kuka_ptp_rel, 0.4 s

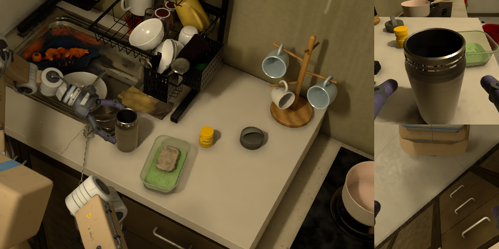R joints 130 -14 -88 89 -84 35 105, 283 28 968, 0 0 -100, 0 100 0, 126, tips 0 -74 146, 0 74 147. L joints -9 120 -55 104 54 28 -173, 402 473 936, 75 -55 -38, -59 -81 0, 99, tips 0 61 148, 0 -55 149. Torso joints 387. Camera 163 -706 2340, 23 61 -76, 96 -28 7

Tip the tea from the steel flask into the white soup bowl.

R: PTP_REL {A1 -0.21, A2 0.00, A3 -0.05, A4 0.16, A5 0.10, A6 -0.20, A7 0.16}
L: PTP_REL {A1 -5.56, A2 -0.33, A3 4.42, A4 -0.66, A5 0.82, A6 -2.27, A7 -0.01}
L: GRIP(114.3)
L: SET_thumb({thumb_x 0.0, thumb_y 11.3, thumb_z -2.9})
L: SET_index({index_x 0.0, index_y -21.1, index_z -2.9})
SET_torso({t1 1.3})
